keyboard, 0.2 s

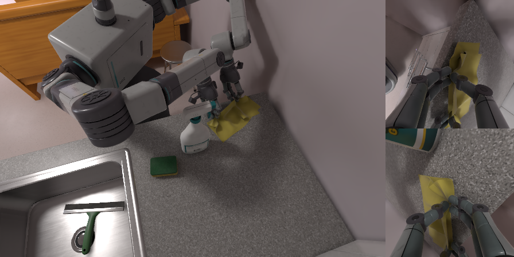R 88 667 419, 34 86 -38, -58 50 64, 0, tips 0 -9 145, 12 5 147, -12 5 147. L 179 667 503, 33 87 -37, 58 -50 -64, 0, tips 0 9 146, 12 -5 147, -12 -3 147. Camera 1602, -1 88 47, 100 1 0

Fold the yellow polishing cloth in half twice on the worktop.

R> f1 s1 L> s1
